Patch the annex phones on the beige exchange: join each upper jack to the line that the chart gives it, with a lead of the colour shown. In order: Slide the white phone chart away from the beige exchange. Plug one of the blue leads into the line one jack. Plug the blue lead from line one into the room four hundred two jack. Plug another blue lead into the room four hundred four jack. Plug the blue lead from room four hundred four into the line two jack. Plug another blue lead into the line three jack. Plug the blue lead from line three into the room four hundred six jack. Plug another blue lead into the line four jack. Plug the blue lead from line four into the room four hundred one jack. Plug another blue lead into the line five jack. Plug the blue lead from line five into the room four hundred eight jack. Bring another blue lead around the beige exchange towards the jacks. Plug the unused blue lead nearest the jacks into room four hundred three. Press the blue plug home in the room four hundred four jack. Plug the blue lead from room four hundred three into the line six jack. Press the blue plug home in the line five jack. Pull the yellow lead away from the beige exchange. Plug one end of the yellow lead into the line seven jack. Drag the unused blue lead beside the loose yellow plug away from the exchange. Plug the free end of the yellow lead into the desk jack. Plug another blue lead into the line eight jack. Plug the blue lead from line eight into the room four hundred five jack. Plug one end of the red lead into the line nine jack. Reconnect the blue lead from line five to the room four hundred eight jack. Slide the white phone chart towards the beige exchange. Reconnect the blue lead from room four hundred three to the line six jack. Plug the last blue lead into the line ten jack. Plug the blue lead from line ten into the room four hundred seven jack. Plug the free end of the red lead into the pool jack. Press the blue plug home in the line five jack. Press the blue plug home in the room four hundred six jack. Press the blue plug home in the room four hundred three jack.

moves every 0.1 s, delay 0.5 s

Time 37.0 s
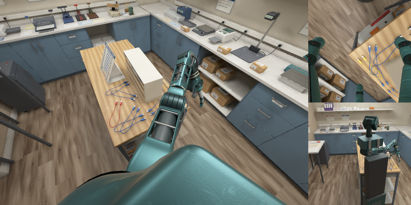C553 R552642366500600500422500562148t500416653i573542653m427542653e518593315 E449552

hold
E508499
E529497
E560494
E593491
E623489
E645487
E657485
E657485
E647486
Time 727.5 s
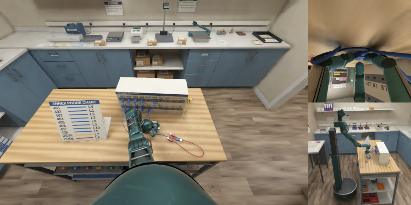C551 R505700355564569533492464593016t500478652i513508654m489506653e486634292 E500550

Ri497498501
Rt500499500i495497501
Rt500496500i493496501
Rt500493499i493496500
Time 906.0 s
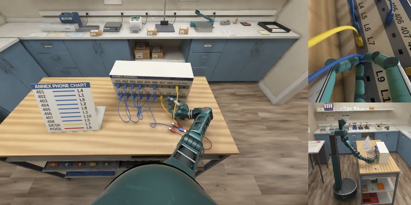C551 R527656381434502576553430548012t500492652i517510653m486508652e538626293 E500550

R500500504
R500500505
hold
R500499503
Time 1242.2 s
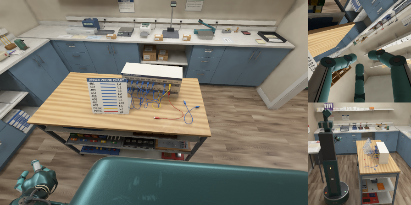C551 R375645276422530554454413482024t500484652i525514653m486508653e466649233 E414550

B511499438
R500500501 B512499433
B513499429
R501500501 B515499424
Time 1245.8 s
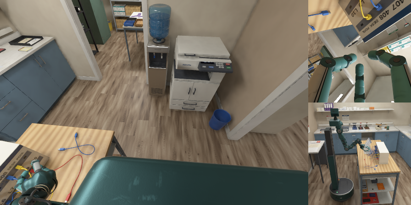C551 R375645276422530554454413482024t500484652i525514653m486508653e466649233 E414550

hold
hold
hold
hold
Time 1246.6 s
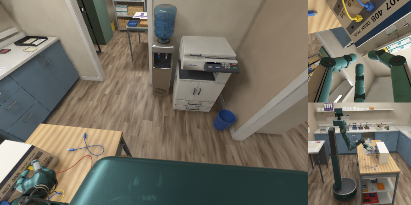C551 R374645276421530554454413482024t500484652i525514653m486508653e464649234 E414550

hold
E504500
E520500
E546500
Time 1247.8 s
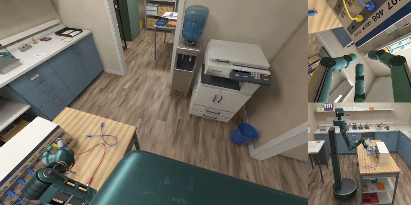C551 R391645308439530573451413494024t500484652i525514653m486508653e468649243 E429550

E609500
E576500
hold
hold
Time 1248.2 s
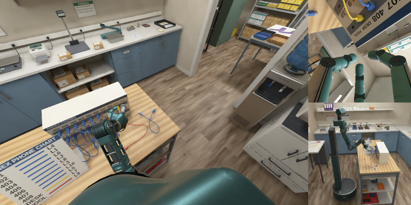C551 R463645359496530595457413526024t500484652i525514653m486508653e484649260 E467550

hold
hold
hold
hold
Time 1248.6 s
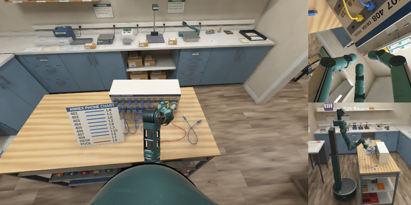C551 R531645362543530585475413543024t500484652i525514653m486508653e502649266 E496550

hold
R508503502498503500500
R518507504495505501500
R529510507492508502500
R538512509490511502500
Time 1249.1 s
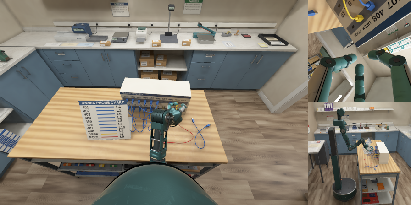C551 R540645360548530582478413545024t500484652i525514653m486508653e504649266 E500550

R543513508488512503500
R543513507488512504500
R541512504487511504500
R540511501487510505500
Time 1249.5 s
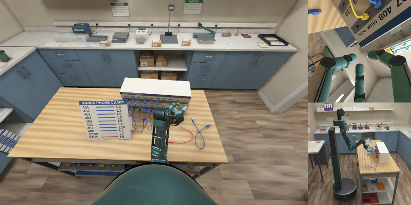C551 R545647361552534578481415549024t500484652i525514653m486508653e505648268 E500550

R541511501487510506500
R543511501487509507500
R545511501487507508500
R545511500488506508500
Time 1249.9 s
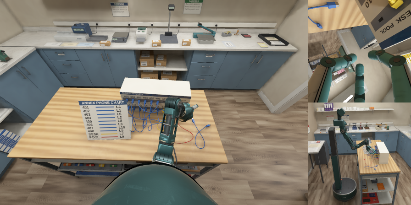C551 R562653364562548562494424565024t500484652i525514653m486508653e511643280 E500550

R545509497489505509500
R543507494491504509500
R533504494494502508500
R520503495497501505500
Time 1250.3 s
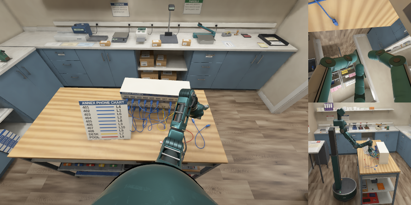C551 R580658364564563543509438578024t500484652i525514653m486508653e521633293 E500550

R509501497
R502500499499500501500
hold
hold
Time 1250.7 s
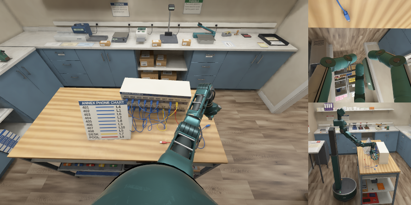C551 R598662362558576529522452585024t500484652i525514653m486508653e535618303 E500550

Rt500507500i499499500
hold
Rt500506500
hold
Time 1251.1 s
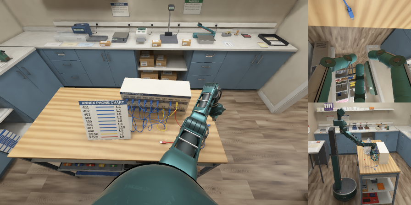C551 R601663362556579527524454586024t500484652i525514653m486508653e540612305 E500550

hold
hold
hold
hold
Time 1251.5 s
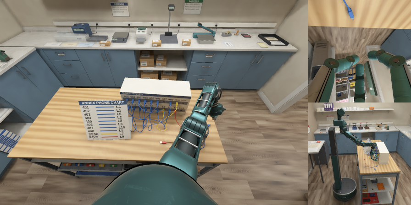C551 R601663362556579526524454586019t500490652i524514653m486508653e540611305 E500550

hold
R500502500
R500506500e500508499
R500513500e500515499
R500520500e500522499
R500525500e500523499
R500529500e500524499
R500527500e500524500
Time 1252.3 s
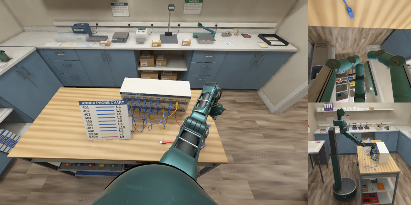C551 R601663362556579526524454586018t500492653i524514653m486508653e540611305 E500550

R500525500e500524500
R500523500e500524500
R500524500e500524500
R500523500e500524500
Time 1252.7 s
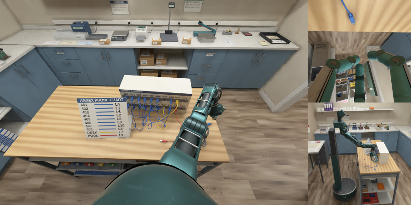C551 R601663362556579527524454586018t500492652i524514653m486508653e540612305 E500550

R500523500e500524500
R500523500e500524500
R500521500e500524500
R500517500e500523500
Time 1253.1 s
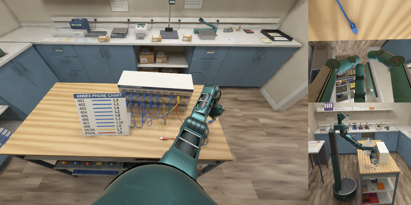C551 R601665361556579526524454586018t500492653i524514653m486508653e540612305 E500550

R500510500
hold
R500500500
hold
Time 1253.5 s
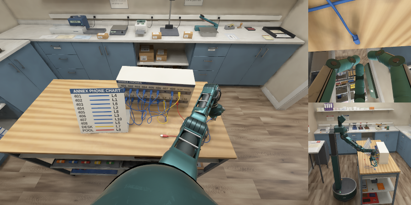C551 R601664361556579526524454586018t500492653i524514653m486508653e540612305 E500550

hold
hold
R501503498
R501505495
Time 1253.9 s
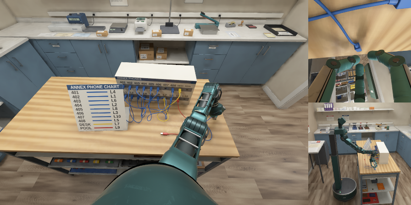C551 R602663362556579527524454586018t500492653i524514653m486508653e540611304 E500550

R502507495
R502509497
R501511499
R500512499
R499509500
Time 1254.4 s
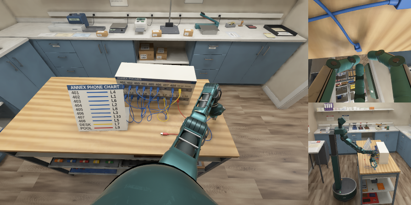C551 R602664361556579526524454586018t500492653i524514653m486508653e540612304 E500550

R500506500
R500502501
R499500501
hold
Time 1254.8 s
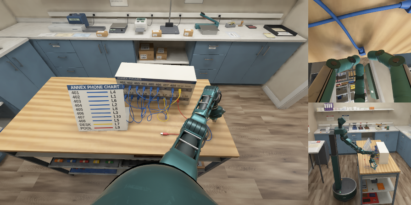C551 R602667360556579526524454586018t500492653i524514653m486508653e540613304 E500550

hold
hold
hold
Ri492495500
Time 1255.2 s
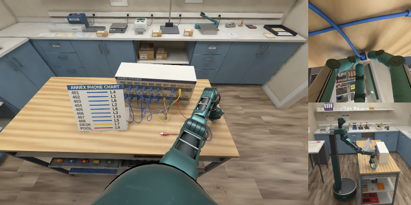C551 R602670360556579526524455586018t500492653i524514653m486508653e540613303 E500550

Ri488493499
Ri487493498
Ri486492496
Rt500502499i485492494
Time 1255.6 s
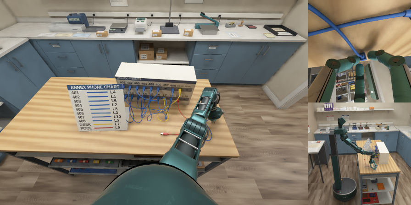C551 R602670360556579526524454586018t500492653i524514653m486508653e540613304 E500550

Rt500505498
Rt500509496
Rt500512494
Rt500515492
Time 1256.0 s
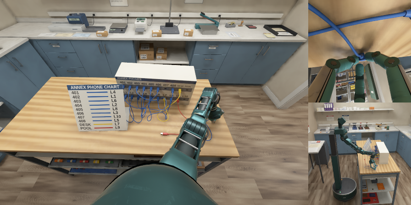C551 R602670360556579527524454586014t500490653i517510654m486508653e540613304 E500550

hold
hold
hold
R500493499
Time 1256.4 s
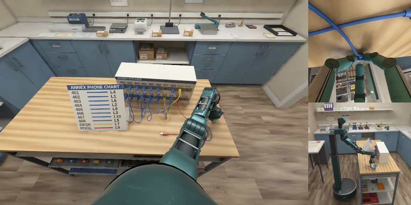C551 R602670360556579527524454586013t500488654i514508653m486508653e540613304 E500550

R500485499
R498478500501499501500
R497475503502498503500
R496477509505497505500
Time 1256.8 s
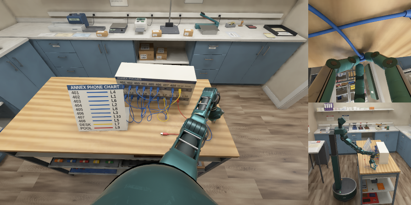C551 R602670360556579526524454586012t500493652i517510655m486508653e540613304 E500550

R495481514507495508500
R494486515508494509500
R494487514508493510500
R494488512508493510500
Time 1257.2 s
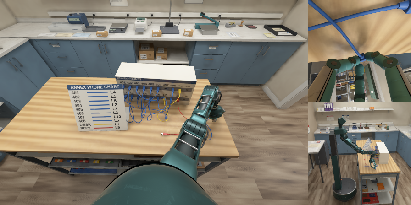C551 R602665360555579527523454586012t500493651i517510655m486508653e540614303 E500550

R494489511508493509500
R492492509507493509500
R492492508507493510500
R491493507508493510500
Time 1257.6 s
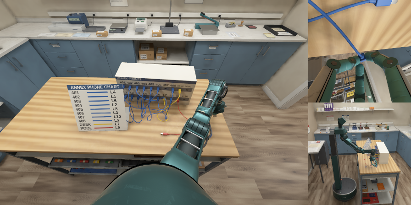C551 R599657365545581537523449583012t500494651i517510655m486508653e542611303 E500550

R491495505508493510500
R491497504508493510500
R491497503508493510500
R490497502508493510500
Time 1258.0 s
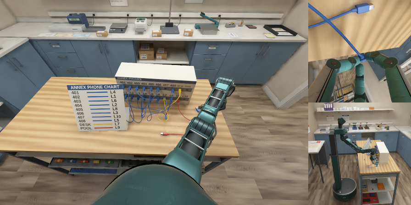C551 R596652370530582550522444580012t500494651i517510655m486508653e545609303 E500550

R489497502508493510500
R489497501508494510500
R489498500508494510500
R489498499508494509500
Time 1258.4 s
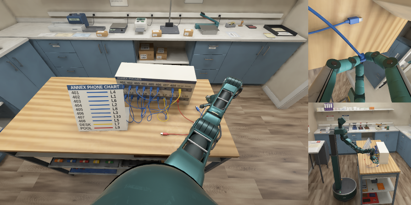C551 R592650373512579560523438575012t500494651i517510655m486508653e549609301 E500550

R489498499508494509500
R488497499509494510500
R488496499509494510500
R489496498509495510500
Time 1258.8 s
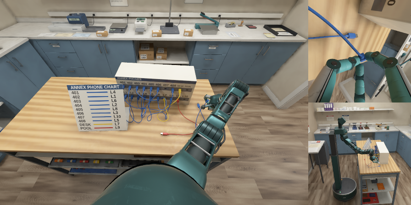C551 R587649374495572569525434571012t500494651i517510655m486508653e551609298 E500550

R488495499509495510500
R488495499509495509500
R488495499510496509500
R487495499510496509500
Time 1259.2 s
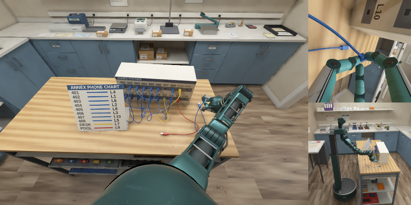C551 R582647374480562576529430565012t500494651i518510655m486508653e553611294 E500550

R487493499510496510500
R486492500510495510500
R486491500510496510500
R485491502510496509500
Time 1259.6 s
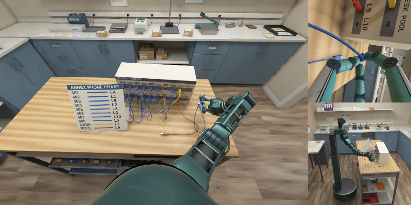C551 R576645373467548581535426558012t500494651i518510655m486508653e554613292 E500550

R484490503510496509500
R483490504510496509500
R481490504509496510500
R480488505509496510500
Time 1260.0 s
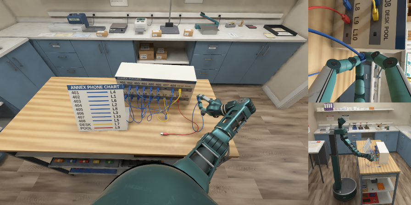C551 R571642373456531584542424550012t500494651i518510655m486508653e555616289 E500550

R480487505509496509500
R485491504507497507500
R490495503505498505500
R495497502
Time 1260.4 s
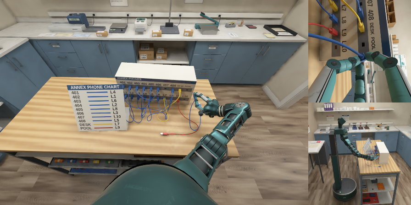C551 R564637374449513585550424541011t500494651i518510655m486508653e553618288 E500550

hold
hold
hold
R500502500e501503500
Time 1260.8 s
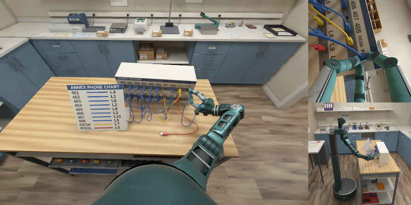C551 R556632376444496583557426535011t500494651i518510655m486508653e551619289 E500550

R500507500e501508500
R500514500e500515500
R500521500e500519500
R500526500e501520500
R500524500e501520500
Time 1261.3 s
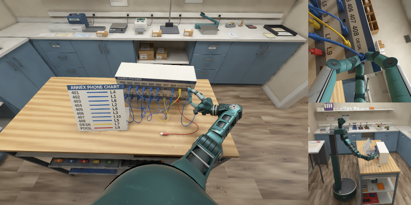C551 R555631376443493582558426534011t500494651i518510655m486508653e551619289 E500550

R500521500e501520500
R500519500e500520500
R500520500e500520500
R500520500e500520500
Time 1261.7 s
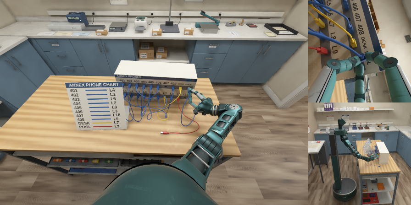C551 R555632376443493582558426534011t500494651i518510655m486508653e551619289 E500550

R500519500e500520500
R500519500e500520500
R500520500e500520500
R500520500e500520500
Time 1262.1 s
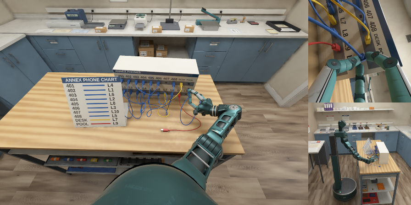C551 R555633376443493582558426534011t500494651i518510655m486508653e551619289 E500550

R500515500e500521500
hold
hold
hold
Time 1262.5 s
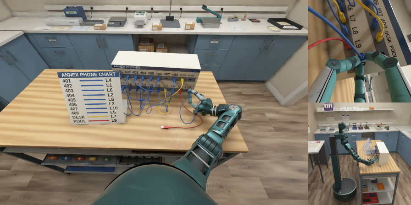C551 R555633376443493582558426534011t500494651i518510655m486508653e551619289 E500550

hold
hold
R499502501500500501500
R499502502500500502500
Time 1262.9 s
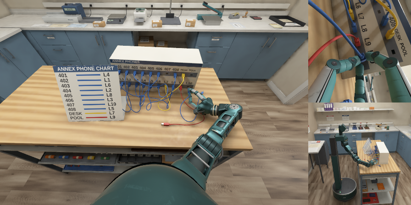C551 R555631376443493582558427534011t500494651i518510655m486508653e551619289 E500550

R499501502499500504500
R499501503499501504500
R499502503499501505500
R498502503500501505500
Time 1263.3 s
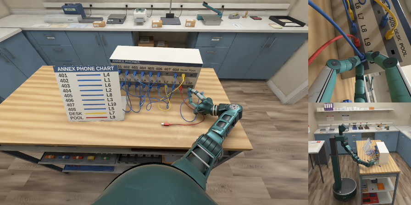C551 R555631376443493582558426534011t500494651i518510655m486508653e551619289 E500550

R499501503500501504500
hold
hold
R499502501500500501500
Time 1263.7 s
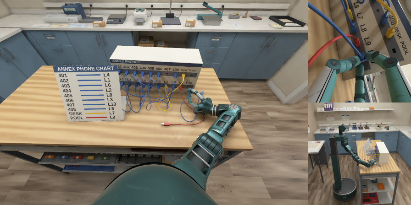C551 R555632377444491582562429535011t500494651i518510655m486508653e551618290 E500550

hold
hold
R499501501
R498500501
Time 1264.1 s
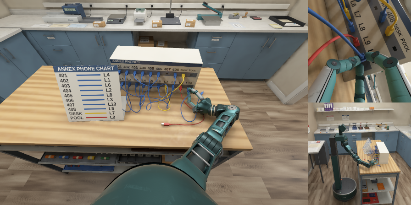C551 R554632378445489583566433535011t500494651i518510655m486508653e551618291 E500550

R498500502
R498501502
R500501504
R500501504
hold
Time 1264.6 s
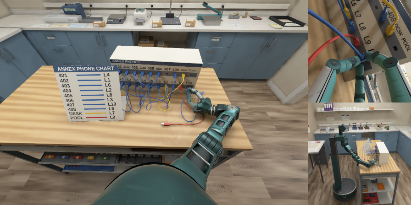C551 R554632379445490583566433535011t500494651i518510655m486508653e551618291 E500550

R499501502
hold
hold
R500501503
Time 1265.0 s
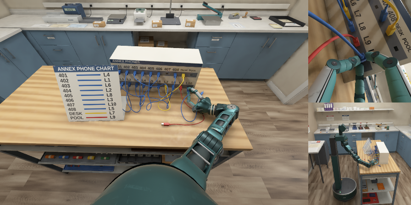C551 R554632380445490583566433535011t500494651i518510655m486508653e551617292 E500550

R500501505
R500501506
R500501506
R500501506
